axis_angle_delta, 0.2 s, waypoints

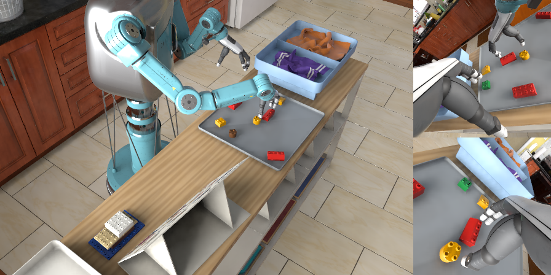R 578 -55 839, 0 0 -100, 45 89 0, 77, tips 14 0 124, 21 93 125, 4 93 125. L 405 65 950, 0 0 -100, -100 0 0, 96, tips 15 12 123, 21 -106 124, 4 -106 125. Base. Camera 554 -1336 1915, -12 70 -71, 98 20 3

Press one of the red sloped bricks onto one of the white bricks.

right position: 1.3 2.1 -0.3; rotation: 0.11 -0.08 0.99 5.0; gripper: 7.7; thumb: 0.0 0.0 0.0; index: 0.0 0.0 0.0; middle: 0.0 0.0 0.0
left position: 0.0 0.0 0.0; rotation: -0.85 0.52 -0.05 0.1
base: 0.0 0.0 0.0
